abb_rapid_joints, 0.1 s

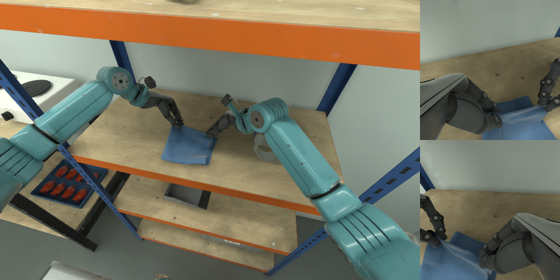R joints 51 -2 -44 76 36 -67 67, 540 119 1017, -20 69 -69, 96 0 -28, 0, tips 13 40 125, 21 48 125, 4 49 126. L joints 51 45 -39 86 75 -69 39, 547 228 1025, -23 -58 -78, -96 0 27, 0, tips 16 -39 125, 22 -51 126, 8 -50 125. Torso joints 387. Camera 122 19 1443, 67 16 -73, 24 -97 0
T_ROB_R: MoveAbsJ [50.7,-1.8,-43.6,75.9,36.4,-67.1,66.7], vmax, fine, tool0;
T_ROB_R: g_MoveTo 0.0;
T_ROB_R: Set_thumb [12.7,39.5,124.8];
T_ROB_R: Set_index [21.2,47.9,124.9];
T_ROB_R: Set_middle [3.7,49.5,125.8];
T_ROB_L: MoveAbsJ [51.1,45.0,-39.0,85.8,75.4,-69.3,38.9], vmax, fine, tool0;
T_ROB_L: g_MoveTo 0.0;
T_ROB_L: Set_thumb [15.8,-38.5,125.2];
T_ROB_L: Set_index [22.2,-50.6,125.7];
T_ROB_L: Set_middle [8.2,-49.6,125.3];
Set_torso [386.9];

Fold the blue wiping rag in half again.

T_ROB_R: MoveAbsJ [55.5,-2.6,-46.3,65.0,44.0,-64.0,65.4], vmax, fine, tool0;
T_ROB_R: Set_thumb [18.9,72.0,109.0];
T_ROB_R: Set_index [18.7,28.1,114.5];
T_ROB_R: Set_middle [5.1,37.6,119.1];
T_ROB_L: MoveAbsJ [55.6,40.0,-41.1,74.8,76.2,-72.8,35.2], vmax, fine, tool0;
T_ROB_L: Set_thumb [18.6,-71.4,109.4];
T_ROB_L: Set_index [18.2,-28.9,114.8];
T_ROB_L: Set_middle [5.4,-39.5,119.5];
